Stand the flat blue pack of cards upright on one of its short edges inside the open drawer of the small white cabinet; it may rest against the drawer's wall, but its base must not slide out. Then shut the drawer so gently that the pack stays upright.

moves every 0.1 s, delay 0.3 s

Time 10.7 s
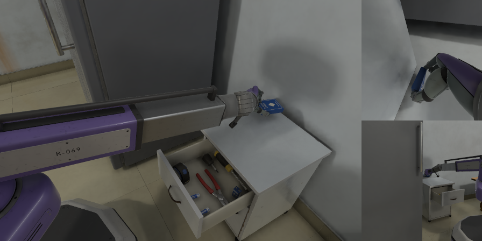C542 R578647431580558518478500597036t514508623i515585623m507532571r492528566l483531557e524610384

R478485471502506516500
R476485470502507518500
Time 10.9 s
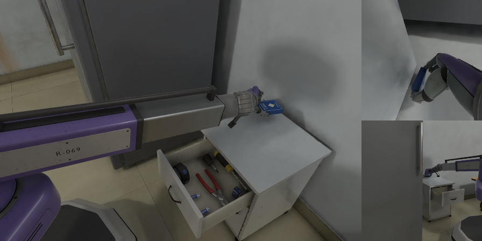C542 R576646429578561517480499598036t514508623i515585623m507533571r492528565l483531557e524609383

R477485469502508519500
R477485469502507519500
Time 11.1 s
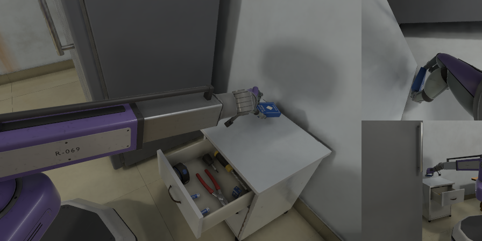C542 R572644424572568515484495599036t514508623i515585623m507533570r492529565l483531557e521605379

R477485468502507519500
R477484468502507519500
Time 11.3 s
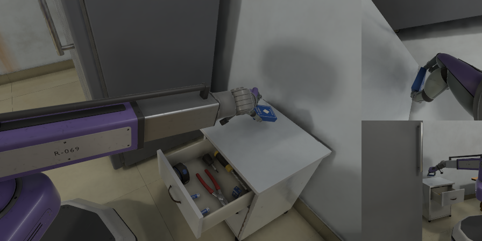C542 R567641417563577513490492599036t514508623i515585623m507532570r492529565l483531557e519600374

R476485468503507519500
R477485468502507518500
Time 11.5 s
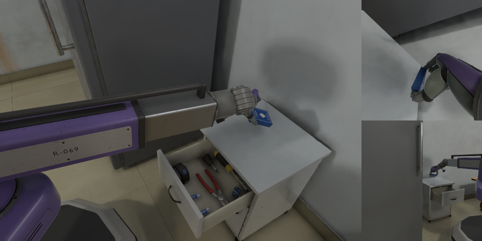C542 R561638411553584511496489599036t514508623i515585623m507532570r492529565l483531557e517596369

R477486468502507519500
R477486469502507519500
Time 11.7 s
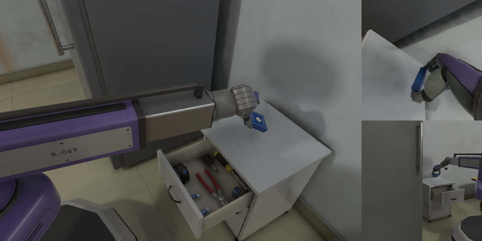C542 R556635404542590511503487599036t514508623i515585623m507532570r492529565l483531557e515591363

R478487469502507519500
R478490469502507519500
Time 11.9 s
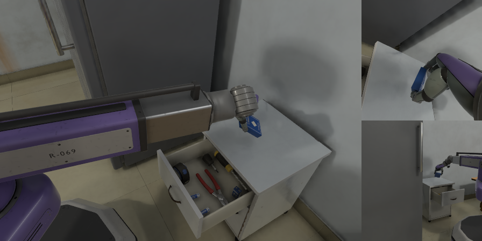C542 R551633397530595510510486599036t514508623i515585623m507532570r492529565l483531557e513588357

R479495469502507519500
R480505471502507519500
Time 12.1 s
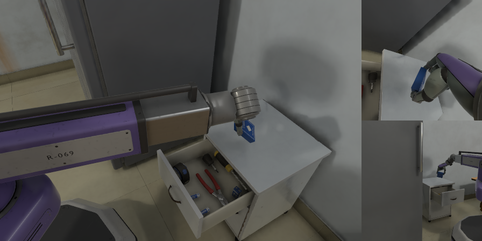C542 R545630391518598511517486598036t514508623i515585623m507532570r492529565l483531557e511585352

R481514473502507519500
R482522474502507519500
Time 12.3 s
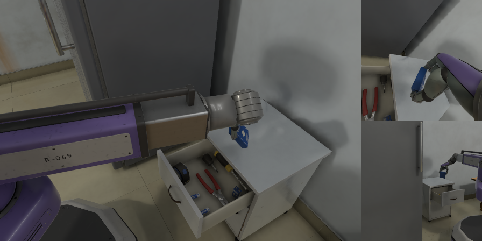C542 R541629386508599512522486597036t514508623i515585623m507532570r492529565l483531557e510582346

R483527474502507519500
R483529475502507519500
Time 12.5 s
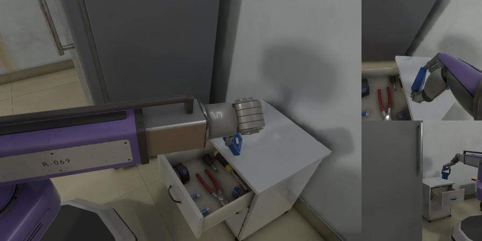C542 R536630378493599514531489594036t514508623i515585623m507532570r492529565l483531557e510583340

R483529476502507518500
R484529477502507517500
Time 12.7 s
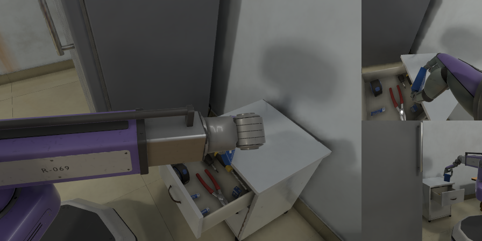C542 R531635373480597517537491593036t514508623i515585623m507532570r492529565l483531557e510587335

R485530478502506516500
R488534483501504513500
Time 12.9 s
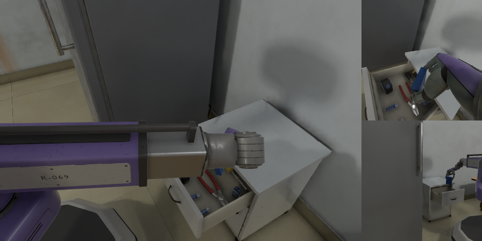C542 R527642368468593520543495590036t514508623i515585623m507532570r492529565l483531557e510593330

R492534488501503509500
R496522494
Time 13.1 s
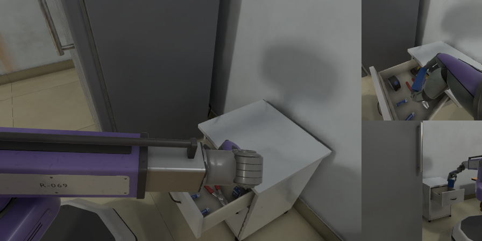C542 R524648364459588524548499588036t514508623i515585623m507532570r492529565l483531557e509600325

hold
hold
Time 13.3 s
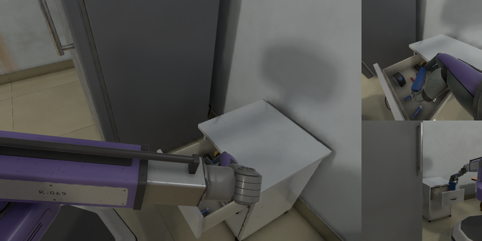C542 R521655360452584526550502586036t514508623i515585623m507532570r492529565l483531557e509607321

R500498501499500500500
hold
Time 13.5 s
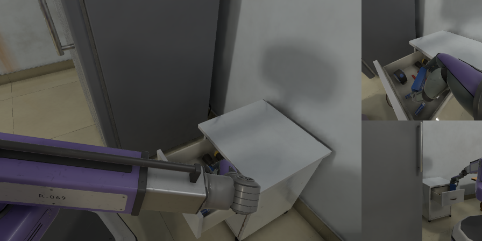C542 R520659359450582527551502586036t514508623i515584623m507532570r492529565l483531557e509613319

R500499500
hold
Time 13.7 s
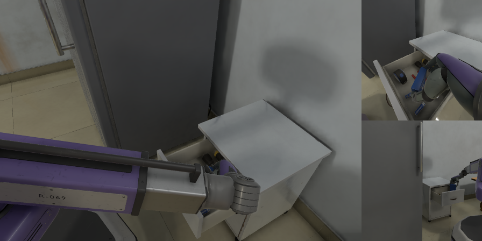C542 R520659359450582527551502586036t514508623i515585623m507532570r492529565l483531557e509613319

Rt502533493r499500498
R500504500
R499513500500501499500
R499522501501502499500
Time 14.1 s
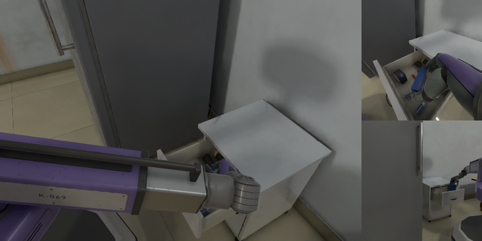C542 R520659359450582527551503586036t514508623i515585623m507532570r492529565l483531557e509612320

R499527501501502499500
R499528500500502499500
